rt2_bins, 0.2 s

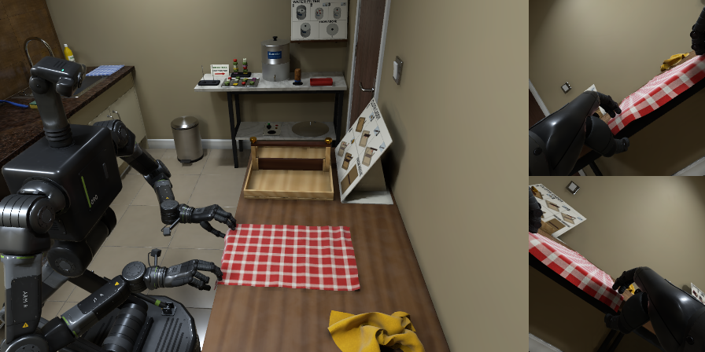R 440 -130 -9, 76 8 -64, 64 7 77, 48, tips 15 15 124, 24 78 125, 6 78 125, -10 40 66, -22 39 60. L 441 101 -11, 76 -8 -64, -64 7 -77, 48, tips 15 -15 124, 23 -78 126, 7 -78 125, -10 -41 66, -22 -39 60. Base. Camera 706 -853 833, -11 84 -54, 99 10 -4

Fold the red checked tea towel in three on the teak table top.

0 128 128 126 128 128 128 127 128 128 128 128 128 128 128 128 128 128 128 128 128 128 128 128 128 126 128 128 128 128 128 128 128 128 128 128 128 128 128 128 128 128 128 128 128 128 128 128
